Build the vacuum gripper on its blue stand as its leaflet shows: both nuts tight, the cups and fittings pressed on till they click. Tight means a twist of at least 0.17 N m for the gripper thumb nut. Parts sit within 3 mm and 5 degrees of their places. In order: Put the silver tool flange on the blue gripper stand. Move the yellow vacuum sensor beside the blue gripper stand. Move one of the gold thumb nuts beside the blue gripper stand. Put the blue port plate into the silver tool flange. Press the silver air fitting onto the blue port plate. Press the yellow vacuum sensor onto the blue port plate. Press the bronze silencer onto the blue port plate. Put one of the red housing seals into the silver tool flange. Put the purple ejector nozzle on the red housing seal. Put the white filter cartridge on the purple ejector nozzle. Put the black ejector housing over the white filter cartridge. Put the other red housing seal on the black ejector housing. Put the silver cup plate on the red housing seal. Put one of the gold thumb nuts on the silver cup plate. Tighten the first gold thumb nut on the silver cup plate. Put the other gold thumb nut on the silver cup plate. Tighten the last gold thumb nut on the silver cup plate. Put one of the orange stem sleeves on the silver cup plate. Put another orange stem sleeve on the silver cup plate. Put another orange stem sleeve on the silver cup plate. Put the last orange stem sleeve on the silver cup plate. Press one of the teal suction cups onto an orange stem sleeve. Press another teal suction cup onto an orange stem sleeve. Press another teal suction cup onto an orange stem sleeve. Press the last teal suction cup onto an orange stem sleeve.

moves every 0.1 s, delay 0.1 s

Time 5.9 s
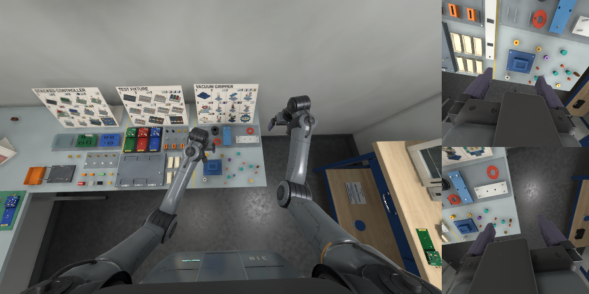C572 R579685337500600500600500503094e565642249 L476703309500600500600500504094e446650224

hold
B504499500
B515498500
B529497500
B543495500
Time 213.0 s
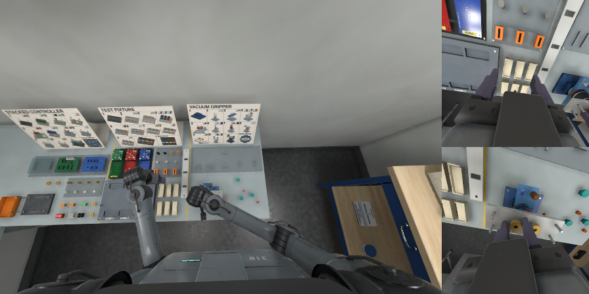C571 R474716253500600501575500566030e556654214 L410713271500600501600500503071e446652188

R500500500499450500500
R500500500499450500500
R500500500500451500500
R500500500500451500500
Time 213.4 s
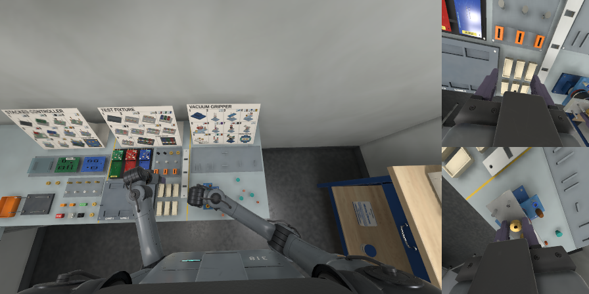C571 R473716252500600500517500599030e554654214 L410713271500600501600500503071e446652188

R499500500500450500500
R499500500500450500500
R500500500500450500500
R500500500500450500500
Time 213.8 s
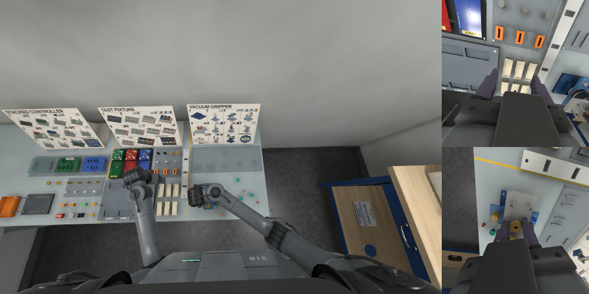C571 R473716251500600500444500583030e551654217 L410713271500600501600500503071e446652188

R500500500500450500500
R500500500500451499500
R500500500500451499500e493499505
R500500500500450500500e498501499
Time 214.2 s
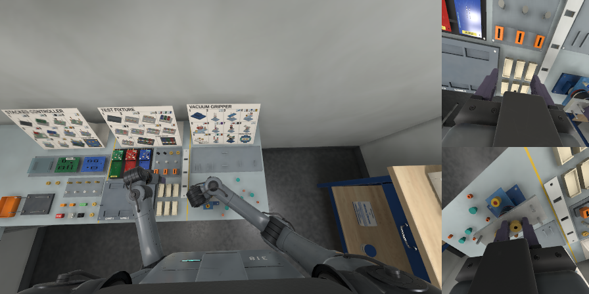C571 R473716251500600500401500511030e547653221 L410713272500600501600500503071e446652188

R501500499500450500500e500501499
R500500500500450500500e500500499
R499500500500450500500e500499499
R500500499500450500500e500499500
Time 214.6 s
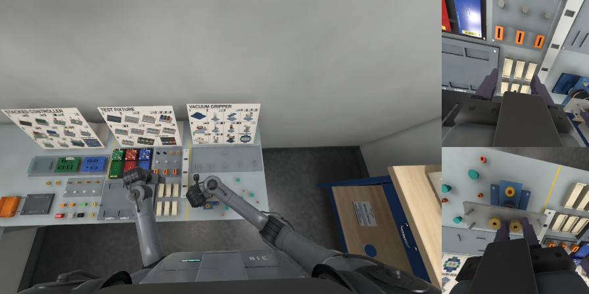C571 R474716250500600500421500438030e547653220 L410713272500600501600500503071e446652188

R500500500500450500500e500500500
R500500501500457500500e500500500
R500500500500471500500
R500500500500484500500
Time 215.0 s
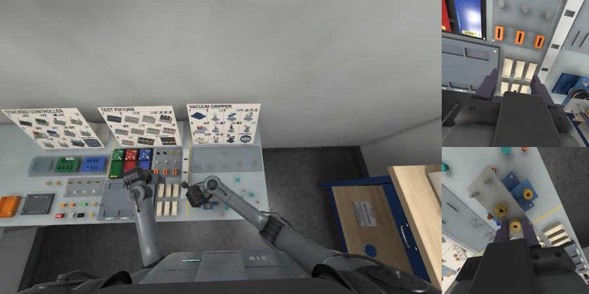C571 R474716251500600500468500405030e547653221 L410713271500600501600500503071e446652188

hold
R500499500500499500500
hold
R500500500500500500482
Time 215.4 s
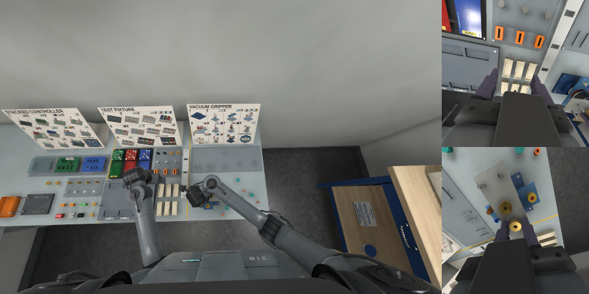C571 R474716251500600500477500403030e547653221 L410713271500600501600500503071e446652188

hold
hold
hold
hold
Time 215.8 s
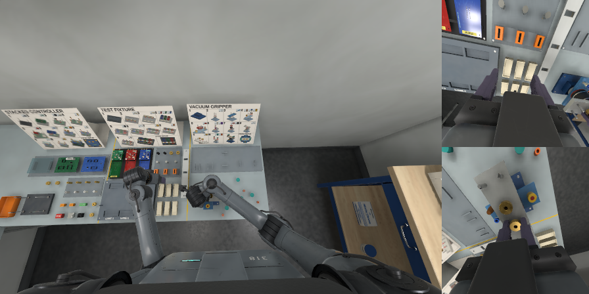C571 R474716251500600500477500403023e547653221 L410713271500600501600500503071e446652188

hold
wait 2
R500500500500507500500
R500501499500517500500
R500501499500531500500
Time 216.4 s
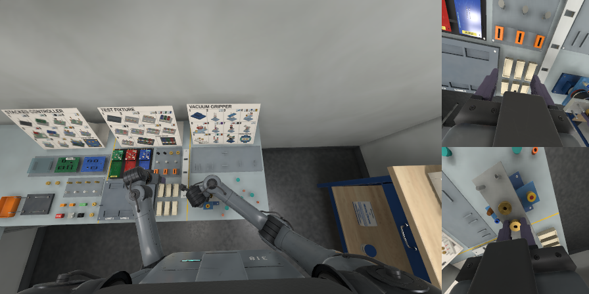C571 R474716251500600500466500406023e547653220 L410713271500600501600500503071e446652188

R500501499500544500500
R500501499500549500500
R500501499500550500500
R500501499500551500500
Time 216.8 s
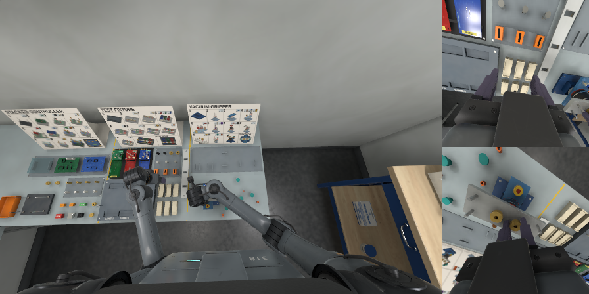C571 R474716250500600500408500460023e551654217 L410713272500600501600500503071e446652188

R500501499500551500500
R500501499500551500500
R500501499499550501500
R500501499500550501500
